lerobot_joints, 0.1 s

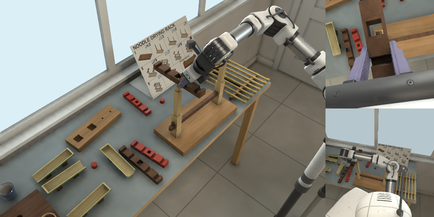R joints -16 116 -83 94 -94 97 92, 535 498 375, 48 15 -87, 30 -95 0, 34. Torso joints 680. Base. Camera -162 963 1100, 61 -32 -72, -47 -88 0
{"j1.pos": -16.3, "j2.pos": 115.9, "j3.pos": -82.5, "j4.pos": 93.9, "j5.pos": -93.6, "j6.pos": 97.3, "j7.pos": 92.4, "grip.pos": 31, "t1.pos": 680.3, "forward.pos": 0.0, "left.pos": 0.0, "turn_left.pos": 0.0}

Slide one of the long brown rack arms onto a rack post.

{"j1.pos": -15.9, "j2.pos": 115.0, "j3.pos": -83.7, "j4.pos": 96.3, "j5.pos": -95.0, "j6.pos": 96.2, "j7.pos": 94.4, "grip.pos": 0, "t1.pos": 680.3, "forward.pos": 0.0, "left.pos": 0.1, "turn_left.pos": 0.0}
